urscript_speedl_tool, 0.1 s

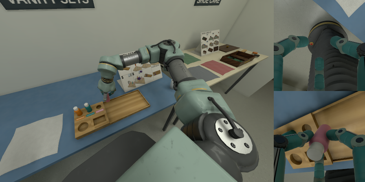R -195 431 397, -29 95 13, 84 32 -44, 26, tips 0 -20 146, 19 11 145, -19 11 146. L -445 362 4, 0 100 0, -7 0 100, 43, tips 0 30 147, 25 -15 147, -26 -15 147. Base. Camera 560, 0 70 71, 100 0 0

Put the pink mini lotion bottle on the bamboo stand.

speedl(in_tool([-0.103, -0.094, 0.116, -0.01, -0.16, -0.44]), a=5) # right
rq_move(236) # right
set_thumb([0.000, 0.000, 0.000]) # right
set_index([0.000, 0.000, 0.000]) # right
set_middle([0.000, 0.000, 0.000]) # right
speedl(in_tool([0.000, 0.000, 0.000, 0.00, 0.00, 0.00]), a=5) # left
rq_move(176) # left
set_thumb([0.000, 0.000, 0.000]) # left
set_index([0.000, 0.000, 0.000]) # left
set_middle([0.000, 0.000, 0.000]) # left
set_base([0.000, 0.000, 0.00])
